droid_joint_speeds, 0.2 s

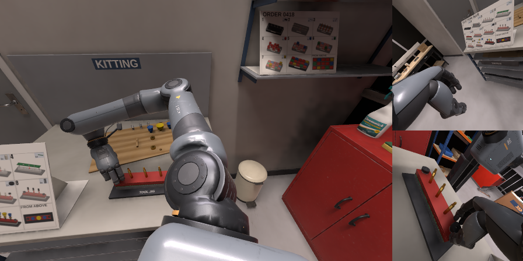R joints 70 86 -79 96 131 -92 -118, 454 -360 930, 1 1 -100, -75 66 0, 30, tips 16 23 123, 26 70 124, 6 70 125, -13 40 67. L joints 76 126 -60 142 105 -51 25, 450 300 1128, 0 0 -100, -96 29 0, 32, tips 17 -22 124, 26 -71 124, 6 -71 124, -13 -40 67. Torso joints 644. Base. Head -77 36. Camera 70 -85 1414, 18 -78 -59, -98 -22 0

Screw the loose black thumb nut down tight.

[0.08, -0.27, -0.03, 0.07, -0.50, -0.54, -0.91, 0.77, 0.000, 0.000, 0.000, 0.000, 0.000, 0.000, 0.000, -0.005, 0.000, 0.000, 0.000, 0.000, -0.01, 0.01, -0.01, 0.02, -0.01, 0.02, 0.01, 0.67, 0.000, 0.000, 0.000, 0.000, 0.000, 0.000, 0.000, 0.000, 0.000, 0.000, 0.000, 0.000, 0.006, 0.000, 0.000, 0.00, 0.00, 0.00]
